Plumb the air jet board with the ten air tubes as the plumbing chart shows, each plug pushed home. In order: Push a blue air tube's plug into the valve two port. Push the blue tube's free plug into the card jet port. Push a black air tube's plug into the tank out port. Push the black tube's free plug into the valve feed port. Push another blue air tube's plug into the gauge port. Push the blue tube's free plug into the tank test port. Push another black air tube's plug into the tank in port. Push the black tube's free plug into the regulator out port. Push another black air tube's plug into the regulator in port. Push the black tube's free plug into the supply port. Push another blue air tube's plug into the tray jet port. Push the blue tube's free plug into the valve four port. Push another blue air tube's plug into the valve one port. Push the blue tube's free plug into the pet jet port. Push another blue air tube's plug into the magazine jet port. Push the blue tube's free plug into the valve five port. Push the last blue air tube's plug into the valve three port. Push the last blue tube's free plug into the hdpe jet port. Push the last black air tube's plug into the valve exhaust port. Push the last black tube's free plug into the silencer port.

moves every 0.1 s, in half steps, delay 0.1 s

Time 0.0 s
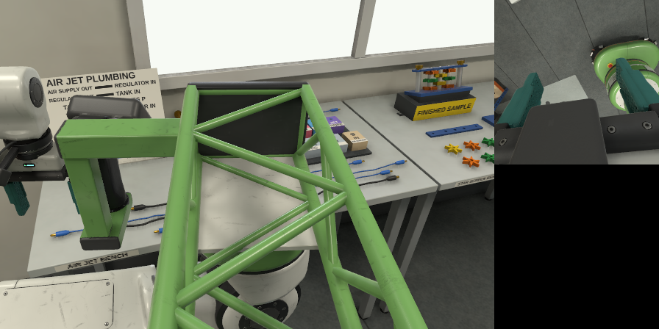C535 R415622388500600500600500508094e416599313

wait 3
Re500496500
Re500496496
Re500494493
R500502500e498490494
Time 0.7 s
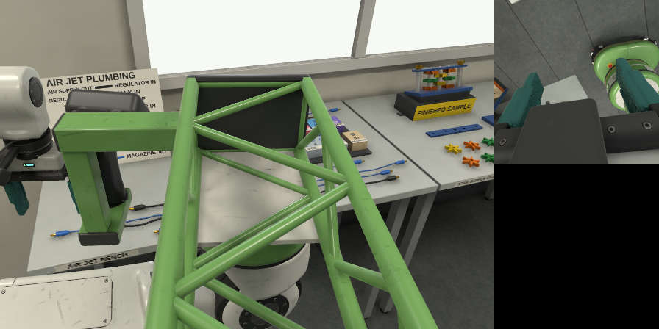C535 R415622388500600500600500508094e416598313

hold
Re501490497
Re500488493
Re501484494
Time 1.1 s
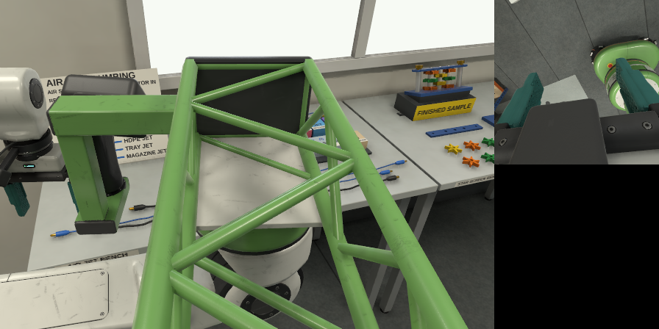C535 R415622388500600500600500508094e416596312

R502502499e502492496
Re503490493
Re503484493
Re505486492
